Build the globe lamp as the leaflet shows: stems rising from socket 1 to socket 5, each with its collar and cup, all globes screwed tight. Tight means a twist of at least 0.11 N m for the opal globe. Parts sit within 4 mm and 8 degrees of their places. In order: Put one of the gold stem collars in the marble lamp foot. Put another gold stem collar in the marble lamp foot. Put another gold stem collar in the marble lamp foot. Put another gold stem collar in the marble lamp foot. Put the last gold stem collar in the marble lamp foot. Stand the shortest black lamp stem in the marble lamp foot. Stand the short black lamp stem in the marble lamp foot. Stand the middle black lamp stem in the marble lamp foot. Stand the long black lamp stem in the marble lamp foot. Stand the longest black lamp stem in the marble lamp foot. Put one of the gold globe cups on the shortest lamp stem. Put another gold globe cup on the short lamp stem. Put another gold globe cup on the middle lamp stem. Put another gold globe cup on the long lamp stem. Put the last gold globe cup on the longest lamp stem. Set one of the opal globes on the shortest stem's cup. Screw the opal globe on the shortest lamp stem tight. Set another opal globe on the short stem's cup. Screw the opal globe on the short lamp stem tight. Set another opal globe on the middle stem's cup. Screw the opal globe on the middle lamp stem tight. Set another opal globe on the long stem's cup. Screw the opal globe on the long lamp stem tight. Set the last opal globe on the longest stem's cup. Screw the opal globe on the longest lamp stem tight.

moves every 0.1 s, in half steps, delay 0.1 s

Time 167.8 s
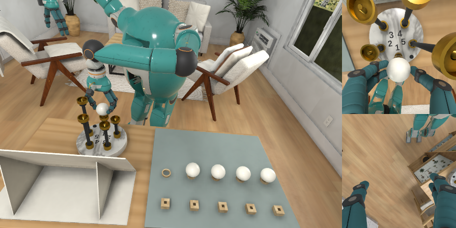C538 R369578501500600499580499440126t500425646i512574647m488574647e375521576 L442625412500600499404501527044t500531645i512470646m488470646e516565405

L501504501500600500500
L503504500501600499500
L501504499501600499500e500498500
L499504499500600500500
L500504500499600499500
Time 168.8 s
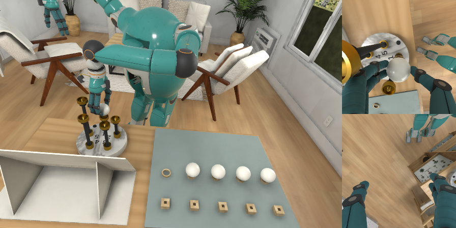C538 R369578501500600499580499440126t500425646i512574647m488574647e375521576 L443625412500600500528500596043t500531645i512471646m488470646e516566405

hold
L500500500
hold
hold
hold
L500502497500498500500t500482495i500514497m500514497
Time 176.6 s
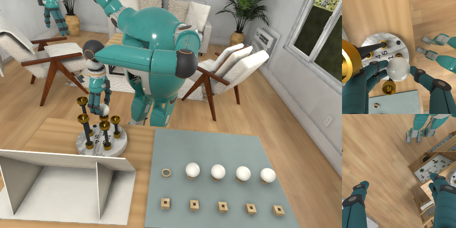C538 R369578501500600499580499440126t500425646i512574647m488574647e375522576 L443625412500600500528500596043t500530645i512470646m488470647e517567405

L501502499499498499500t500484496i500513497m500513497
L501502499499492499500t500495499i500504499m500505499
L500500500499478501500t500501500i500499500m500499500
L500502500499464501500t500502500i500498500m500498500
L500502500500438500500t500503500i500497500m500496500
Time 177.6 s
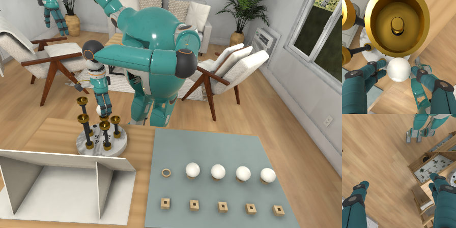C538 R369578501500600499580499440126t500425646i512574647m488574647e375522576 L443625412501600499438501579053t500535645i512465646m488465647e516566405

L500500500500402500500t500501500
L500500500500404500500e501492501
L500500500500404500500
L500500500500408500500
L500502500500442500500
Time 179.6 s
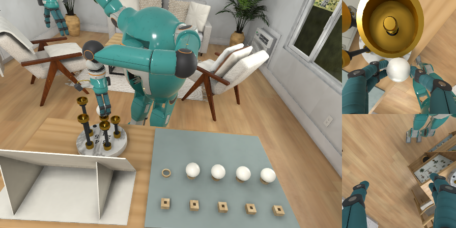C538 R369578501500600499580499440126t500425646i512574647m488574647e375521576 L443625412501600499450501587044t500530645i512470646m488469646e516566405

L501500499500598500500
L500500500499590499500
L500500500499556499500
L499500499500520500500
hold
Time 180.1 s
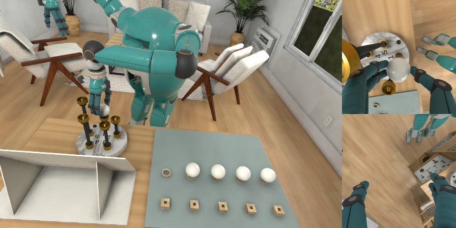C538 R369578501500600499580499440126t500425646i512574647m488574647e375521576 L443625412501600499528500596044t500531645i512470646m488470646e516567405

hold
L500500500500496500500t500484496i500512497m500513497
L500500500500492500500t500495499i500504499m500504499
L500500500499480501500t500501500i500499500m500499500
L500500500499464501500t500502500i500498500m500498500
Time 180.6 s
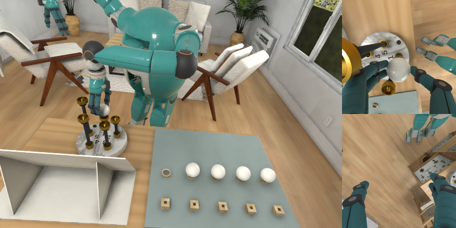C538 R369578501500600499580499440126t500425646i512574647m488574647e375521576 L443625412500600500523500597045t500532645i512470646m488469646e516567405

L500500500500438500500t500503500i500497500m500497500
L501500499500414500500t500503500i500496500m500497500
L500500500500404500500
L500498500500402500500i500498500m500498500e499490501
L500498500500402500500i500499500
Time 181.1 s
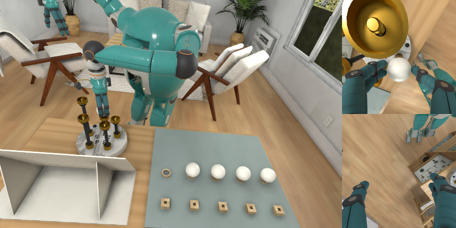C538 R369578501500600499580499440126t500425646i512574647m488574647e375521576 L443625412500600500454500589053t500535645i512466646m488466646e517567405

L500500500500402500500t500501500
L500502500500402500500i500499500
L500500500500402500500
L500498500500402500500
L500500500500408500500
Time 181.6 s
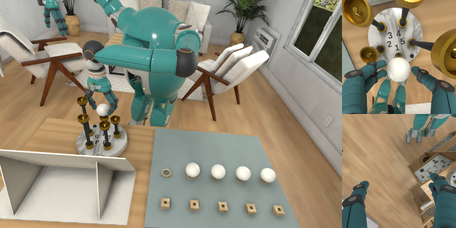C538 R369578501500600499580499440126t500425646i512574647m488574647e375521576 L443625412500600500401500515054t500536645i512465646m488465646e517566405

L500500500500444500500
L500500500500480500500
hold
hold
L500500500500504500500t500496500i500504500m500504500
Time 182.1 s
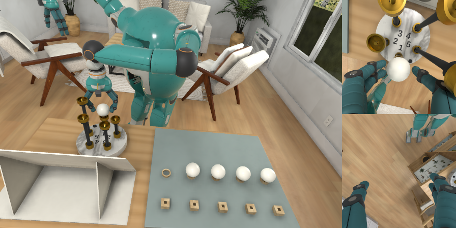C538 R369578501500600499580499440126t500425646i512574647m488574647e375521576 L443625412500600500402500481054t500536645i512465646m488465646e517566405

L500500500500508500500m500505500
L500500500500520500500t500495500i500504500
L500500500500538500500t500496500i500504500m500505500
L500500500500564500500t500501500i500504500m500499500
L500500500500586500500t500493499i500505500m500506499
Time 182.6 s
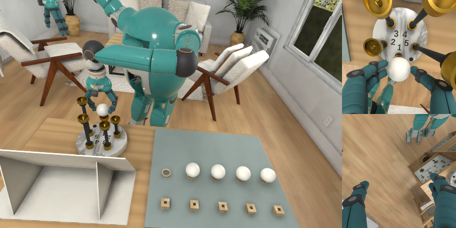C538 R369578501500600499580499440126t500425646i512574647m488574647e375521576 L443625412500600500400500503047t500533645i512469646m488469647e517566405

L500502500499596499500t500485496i500510498m500511497e500496500
L500502500499598499500t500478494i500514497m500517496
L500500500500598500500i500514496
L500500500501598499500t500479494i500516496m500517496
L501500499500598500500
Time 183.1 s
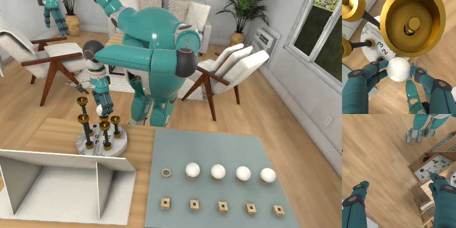C538 R369578501500600499580499440126t500425646i512574647m488574647e375521576 L443625412500600499442501582043t500531645i512470646m488470646e517566405

L501500499500598500500
L501502499499598499500
L499502499499590499500
L499500499500556500500
L499500499500520500500
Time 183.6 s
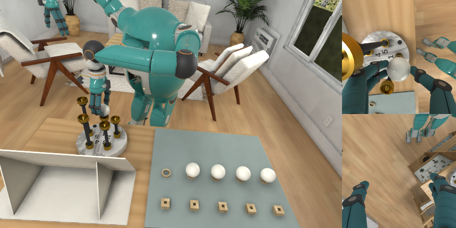C538 R369578501500600499580499440126t500425646i512574647m488574647e375521576 L443625412500600499520501598043t500531645i512471646m488470646e517567405

hold
hold
L500500500500496500500t500489498i500508499m500509499
L500500500500492500500t500501500i500501500m500501500
L501502499499480501500t500502500i500499500m500499500
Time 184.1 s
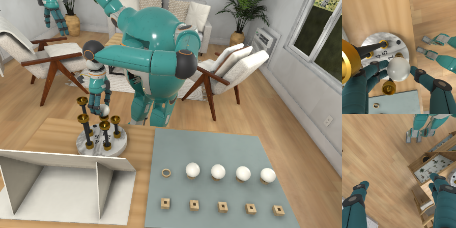C538 R369578501500600499580499440126t500425646i512574647m488574647e375521576 L443625412500600500527500596044t500531645i512470646m488470647e516567405

L500502500499464501500t500503500i500497500m500497500
L500502500500438500500t500503500i500496500m500496500
L500500500500414500500e497492500
L500500500500404500500
L500500500500402500500i500498500
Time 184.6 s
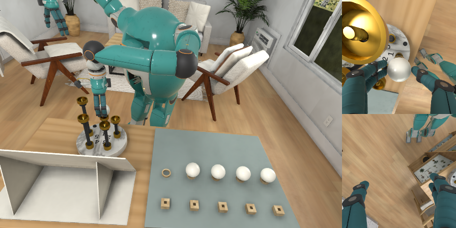C538 R369578501500600499580499440126t500425646i512574647m488574647e375521576 L443625412500600499472501596052t500535645i512467646m488466647e517567405

L500500500500400500500m500499500
L500500500500400500500
L500500500500402500500t500501500i500499500m500499500
L500500500499402501500
L500500500499402501500
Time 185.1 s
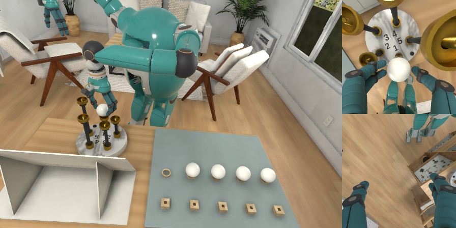C538 R369578501500600499580499440126t500425646i512574647m488574647e375521576 L443625412500600500406501534054t500536645i512465646m488465647e516566405

L500500500500410500500
L500500500500444500500
L500500500500480500500
hold
hold
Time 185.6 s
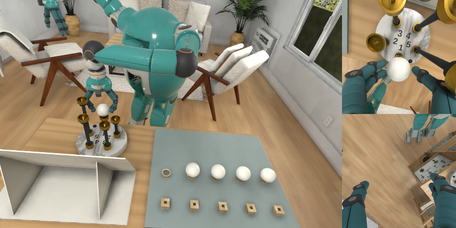C538 R369578501500600499580499440126t500425646i512574647m488574647e375521576 L443625412500600499402500481055t500537645i512465646m488465647e516566405

L500500500500504500500t500496500i500504500m500504500
L500500500500508500500t500495500i500505500m500505500
L500502500500520500500m500505500
L500502500500536500500t500495500i500505500m500505500e500494500
L500500500500564500500t500497500i500502500m500503500
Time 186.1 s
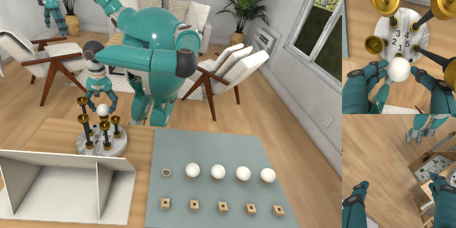C538 R369578501500600499580499440126t500425646i512574647m488574647e375521576 L443625412500600499400500492047t500533645i512469647m488469647e517566405

L500500500500588500500t500489497i500508498m500508498
L500500500501596499500t500481495i500514497m500514497
L500500500501596499500t500479494i500516496m500516496
L500500500500598500500t500479494i500516496m500517496
L500500500500598500500i500516496
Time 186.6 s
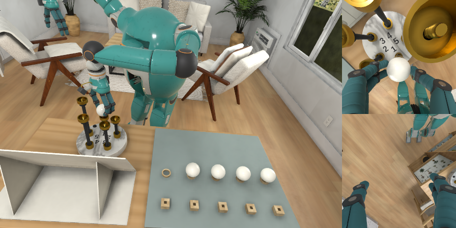C538 R369578501500600499580499440126t500425646i512574647m488574647e375522576 L443625412500600500427500569044t500531645i512470646m488470647e516566405

L501500499499598499500
L501500499499598499500
L500500500500598500500
L499500499500592500500
L499500499500558500500e499494501
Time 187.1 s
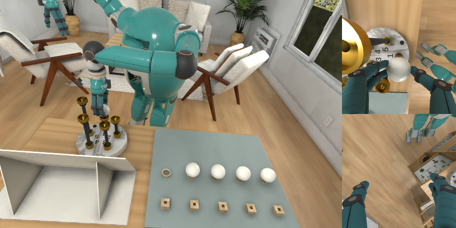C538 R369578501500600499580499440126t500425646i512574647m488574647e375522576 L443626412500600500503500600043t500531645i512471646m488470647e517567404

hold
hold
hold
L501500499500498500500t500489497i500508498m500508498
L501500499499492501500t500501500i500501500m500501500
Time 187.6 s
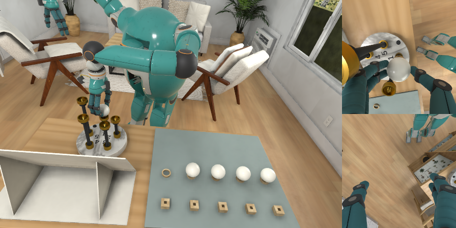C538 R369578501500600499580499440126t500425646i512574647m488574647e375521576 L443626412500600500528500596043t500531645i512471646m488470647e516567405

L500500500497480500500t500502500i500498500m500498500
L500500500499464499500t500502500i500497500m500497500
L500500500500438500500t500503500i500496500m500496500
L500500500500414500500i500496500
L500500500500404500500
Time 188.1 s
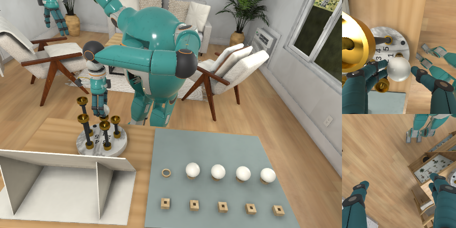C538 R369578501500600499580499440126t500425646i512574647m488574647e375521576 L443625412500600499490501599051t500535645i512467646m488467647e517567405

L500500500499402501500m500498500
L500500500499402501500
L500500500500402500500
L500500500500400500500
L500500500500402500500
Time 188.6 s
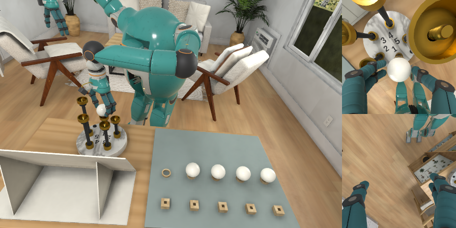C538 R369578501500600499580499440126t500425646i512574647m488574647e375521576 L443626412501600499414501551054t500536645i512465646m488465647e516566405

L500498500499402501500e501490501
L500498500499410501500
L500500500500444500500
L500502500500480500500
hold
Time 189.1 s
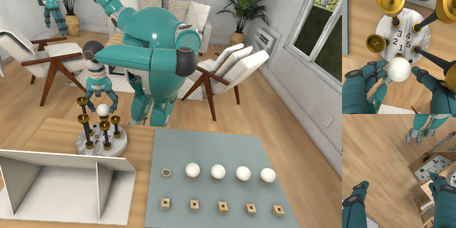C538 R369578501500600499580499440126t500425646i512574647m488574647e375521576 L443625412501600499402501481054t500536645i512465646m488465647e516565405

hold
L500500500501504501500t500496500i500504500m500504500
L500500500500508500500i500505500m500505500
L500502500500520500500t500495500m500505500
L500500500500536500500t500496500i500505500m500505500
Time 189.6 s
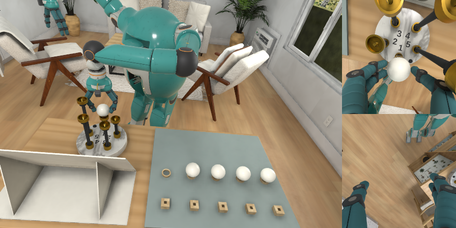C538 R369578501500600499580499440126t500425646i512574647m488574647e375521576 L443625412500600499401500486048t500533645i512468646m488468647e517565405

L500500500501562499500i500502500m500503500
L500500500501586499500t500489497i500508498m500508498
L500502500500596500500t500481495i500513497m500514497
L500502500500598500500t500479494i500515496m500516496
L500500500500598500500t500479494i500516496m500517496
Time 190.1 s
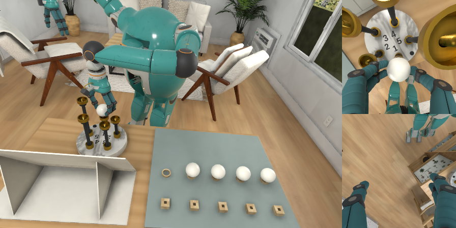C538 R369578501500600499580499440126t500425646i512574647m488574647e375521576 L443625412500600499416500554044t500531645i512470646m488470647e517566405

L500500500499598499500i500516496
L501500499499598499500
L501500499500598500500
L501500499500598500500e500496500
L500500500499590499500
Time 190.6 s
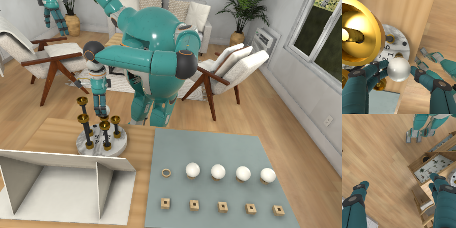C538 R369578501500600499580499440126t500425646i512574647m488574647e375521576 L443625412500600499485501599043t500531645i512471646m488470647e517567405

L499500499499556499500
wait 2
L500500500500500500500
hold
Lt500484496i500512497m500513497
L500500497499498501500t500495499i500504499m500504499
